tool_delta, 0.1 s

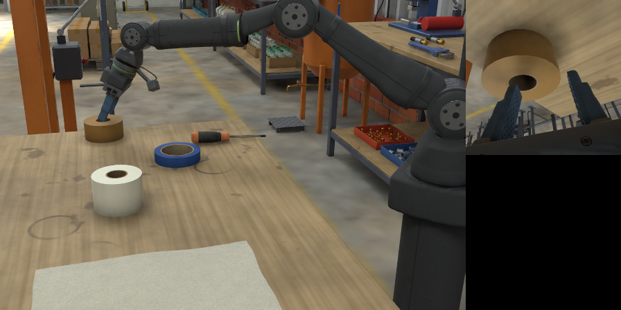R -334 437 1442, -43 90 2, -7 -1 -100, 56. Camera 515, 0 36 93, 100 0 0

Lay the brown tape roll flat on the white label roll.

R500501503500500500500
